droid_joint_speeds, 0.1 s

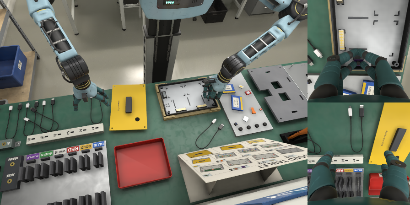R joints 74 92 -98 114 80 -68 -66, 358 -421 941, 0 0 -100, 0 100 0, 112, tips 19 -66 131, 19 66 131, -19 66 131, -19 -66 131. L joints 72 51 -113 114 -113 50 -110, 357 139 850, 0 -23 -97, -100 -1 0, 0, tips 19 2 128, 19 -7 130, -19 -13 132, -19 11 132. Torso joints 800. Base. Camera 801 -273 1631, -49 14 -86, 20 98 5

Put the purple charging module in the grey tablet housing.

[0.00, 0.00, 0.00, 0.00, 0.00, 0.00, 0.00, 0.00, 0.000, 0.000, 0.000, 0.000, 0.000, 0.000, 0.000, 0.000, 0.000, 0.000, 0.000, 0.000, -0.03, -0.02, -0.01, -0.04, -0.02, -0.03, 0.00, 1.00, 0.000, 0.000, 0.000, 0.000, 0.000, 0.000, 0.000, 0.000, 0.000, 0.000, 0.000, 0.000, 0.000, 0.000, 0.000, 0.00]
